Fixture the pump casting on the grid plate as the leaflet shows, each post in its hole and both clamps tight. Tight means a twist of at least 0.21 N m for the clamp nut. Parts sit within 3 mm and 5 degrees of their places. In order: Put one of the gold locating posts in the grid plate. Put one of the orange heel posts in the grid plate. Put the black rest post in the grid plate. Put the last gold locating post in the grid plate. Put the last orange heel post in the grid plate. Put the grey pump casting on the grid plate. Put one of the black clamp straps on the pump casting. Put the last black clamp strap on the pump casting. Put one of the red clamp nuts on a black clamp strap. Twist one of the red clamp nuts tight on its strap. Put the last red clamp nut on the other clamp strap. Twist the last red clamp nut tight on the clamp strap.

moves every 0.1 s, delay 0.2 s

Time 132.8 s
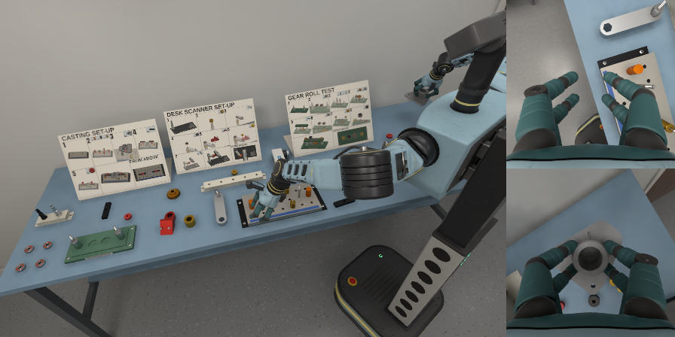C542 R696680570505587549595511470033t519475631i519525631m481524630r481475631e730591490 L485690401454588505510500599033t519525631i519475631m481475631r481525631e545597346

hold
R500494498e499495500 L500495498e500496500
R500487498e499488500 L500488499e500489500
R500477499e499479499 L500478499e501480500
R500468499e500473498 L500470499e502473500
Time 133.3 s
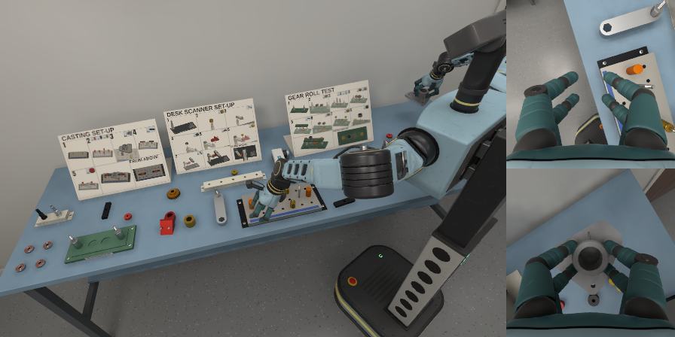C542 R697680570505587548595510470033t519475631i519525631m481524630r481475631e730591490 L485689401454588505510500599033t519525631i519475631m481475631r481525631e545597346

R501464499e500470497 L501466499e503469499
R501465498e500470498 L501467499e502469500
R501469498e500471500 L501470499e500471500
R500474499e500472503 L500475499e497473501
R500482499e500479504 L500483499e496480501
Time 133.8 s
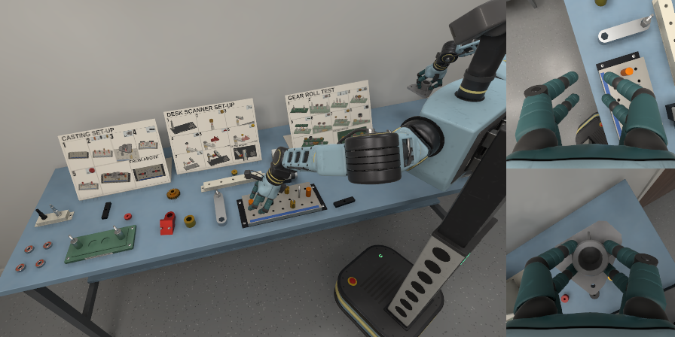C542 R697668570506588548595510470033t519475631i519525631m481524630r481475631e730581489 L485678401453588505510500599033t519525631i519475631m481475631r481525631e546587346

hold
R500495498
hold
hold
hold
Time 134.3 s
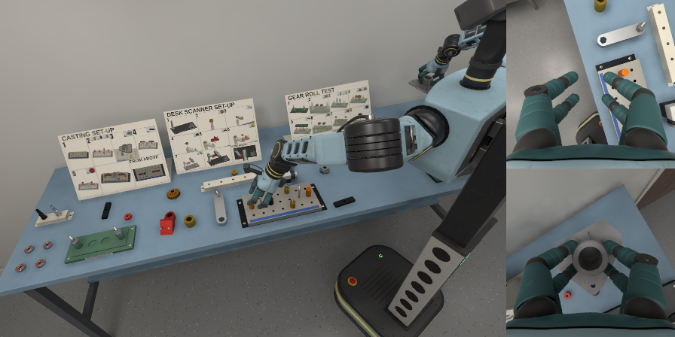C542 R697663570506588548595510470033t519475631i519525631m481524630r481475631e730574490 L485673402454588505510500599033t519525631i519475631m481475631r481525631e545580346

Rt499513496i501480493m501482494r501520493
B500504500
B501514500
B502527500
B503539500
B504549500
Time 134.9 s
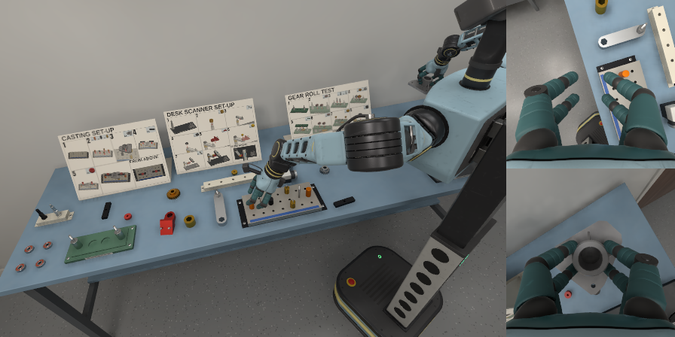C542 R695664569505588548595511470033t519475631i519525631m481524630r481476631e728573489 L483672400453588504510500599033t519525631i519475631m481475631r481525631e543580345

B504556499
B504559499
B504559500
B504556500
B504550499
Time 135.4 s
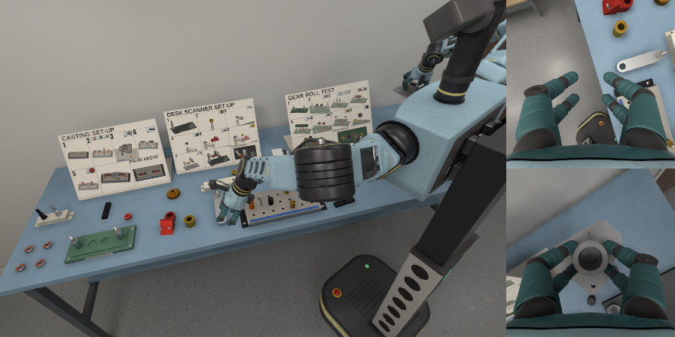C542 R670663553506587548595510470033t519475631i519525631m481524630r481476631e706573475 L458673385454589505510500599033t519525631i519475631m481475631r481525631e521580332

B503541499
B502530500
B501517500
hold
Ri501479493m501482495r501519494
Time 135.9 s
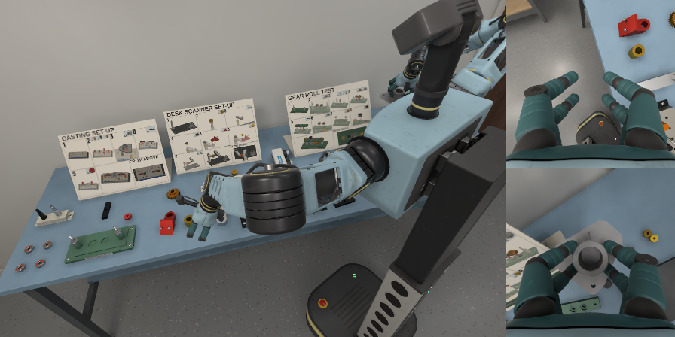C542 R651662541506587548595510470033t519475631i519525631m481524630r481476631e686573462 L439673374454589505511500599033t519525631i519475631m481475631r481525631e500580319

Ri501479493m501482495r501519494
Ri501479493m501481494r501519493
hold
hold
Ri501479493m501481494r501519494
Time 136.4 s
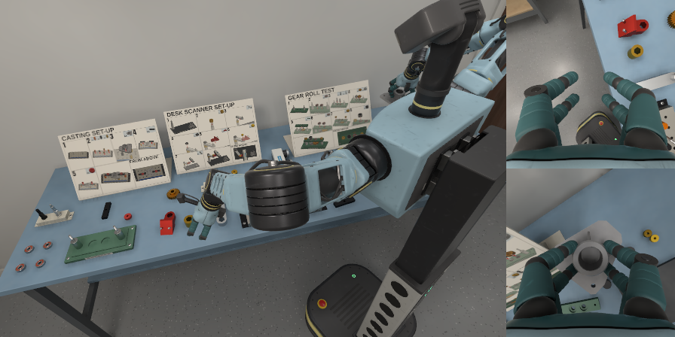C542 R652663542506588548595511470033t519475631i519525631m481524631r481476631e685573461 L440672374453588505511500599033t519525631i519475631m481475631r481525631e499580318

hold
hold
Re505506499
Ri501479493m501481494r501519494e515518497
Ri501479493m501481494r501519494e523530495
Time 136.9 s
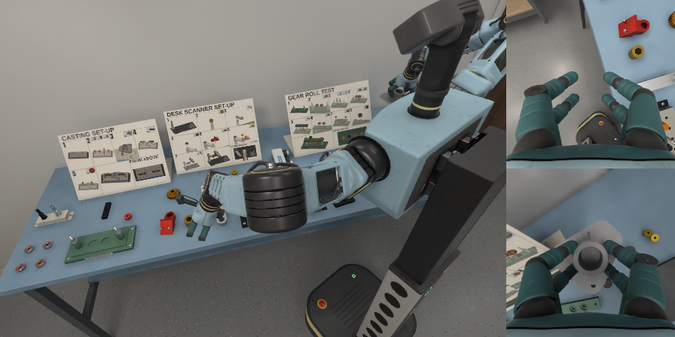C542 R652663541506588548595510470033t519475631i519525631m481524631r481476631e685573461 L440673374453588505511500599033t519525631i519475631m481475631r481525631e499580318

Ri501479493m501481494r501519494e526538494
Ri501479493m501481494r501519494e524540495
Ri501479493m501481494r501519494e520540496
Ri501479493m501481494r501519494e517539497
Ri501479493m501481494r501519494e513536498
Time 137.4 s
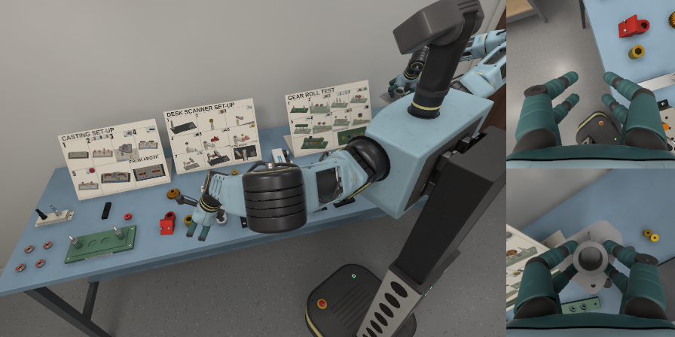C542 R652663541506588548595511470033t519475631i519525631m481524631r481476631e692584460 L440673374454588505511500599033t519525631i519475631m481475631r481525631e499580318

Ri501479493m501481494r501519494e511534498
R496499496i501479493m501481494r501519494e508529499
R485500488500499499500i501479493m501481494r501519494e504520502
R471501479499496498500i501479493m501481494r501519494e500513506
R457503470497492497500i501479493m501481494r501519494
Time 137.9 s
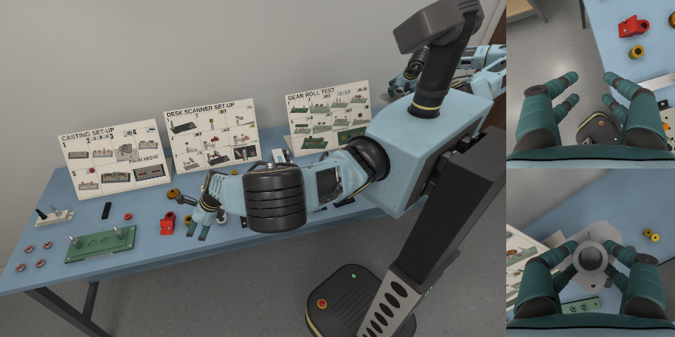C542 R651663541506588548595511470033t519475631i519525631m481524631r481476631e698598459 L440673374454588505511500599033t519525631i519475631m481475631r481525631e499580318

R447504463495486495500i501479493m501481494r501519494
R441504459492479493500i501479493m501481494r501519494
R439505457490473492500i501479493m501481494r501519494
R438505457488468491500i501479493m501481494r501519494
R438505456487465491500i501479493m501481494r501519494
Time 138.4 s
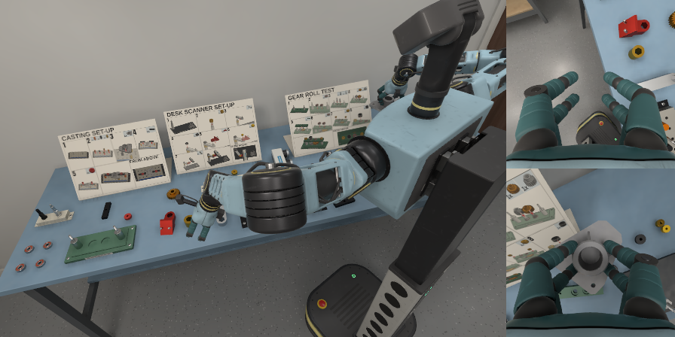C542 R636665530505589545598504482033t519475631i519525631m481524631r481476631e696603464 L439673374454588505511500599033t519525631i519475631m481475631r481525631e499580318

R438505456487463492500i501479493m501482494r501519494
R438505456488462493500i501479493m501482494r501519494
R438505456489461494500i501479493m501482494r501519494
R438505456489461495500i501479493m501481494r501519494e458532538
R438505457490461496500i501479493m502482494r501519494e452529536
